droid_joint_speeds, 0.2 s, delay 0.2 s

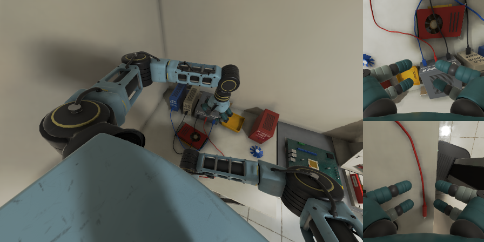R joints 62 -7 -117 96 -120 82 96, 219 55 30, 5 -17 -98, -95 -31 0, 34, tips 19 -25 109, 19 25 110, -19 25 110, -19 -25 110. L joints 73 40 -82 103 77 -90 -28, 460 139 201, 0 0 -100, 0 100 0, 33, tips 19 25 109, 19 -24 109, -19 -25 109, -19 25 109. Torso joints 803. Base. Head 40 58. Camera 106 46 689, 40 34 -85, 64 -77 0

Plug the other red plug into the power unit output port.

[-0.23, -0.28, -0.07, -0.48, -0.05, -0.09, -0.03, 0.81, 0.000, 0.027, -0.007, 0.000, -0.032, -0.012, 0.000, -0.032, -0.012, 0.000, 0.032, -0.012, 0.00, 0.01, 0.00, 0.00, 0.00, 0.00, 0.00, 0.71, 0.000, 0.000, 0.000, 0.000, 0.000, 0.000, 0.000, 0.000, 0.000, 0.000, 0.000, 0.000, 0.000, 0.000, 0.000, 0.00, 0.00, 0.00]
